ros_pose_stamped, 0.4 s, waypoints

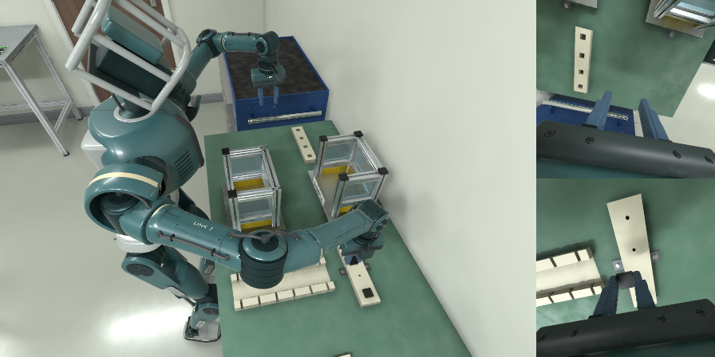R 589 -215 80, 0 0 -100, 99 17 0, 24. L 360 331 261, 1 3 -100, -98 -18 -1, 43. Base. Camera 336 -628 857, 2 69 -73, 100 -2 0
right_pose: {position: {x: 0.5895, y: -0.2146, z: 0.0803}, orientation: {x: 0.644, y: 0.765, z: 0.001, w: 0.001}}
right_gripper: {position: 0.0240}
left_pose: {position: {x: 0.3604, y: 0.3312, z: 0.2615}, orientation: {x: -0.767, y: 0.641, z: 0.005, w: 0.013}}
left_gripper: {position: 0.0427}
base: {forward: 0.0000, left: 0.0000, turn_left: 0.000}

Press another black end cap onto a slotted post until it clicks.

right_pose: {position: {x: 0.4917, y: -0.1438, z: 0.1596}, orientation: {x: 0.644, y: 0.765, z: -0.001, w: -0.002}}
right_gripper: {position: 0.0000}
left_pose: {position: {x: 0.3603, y: 0.3311, z: 0.2616}, orientation: {x: -0.767, y: 0.641, z: 0.005, w: 0.013}}
base: {forward: -0.0002, left: 0.0002, turn_left: 0.000}
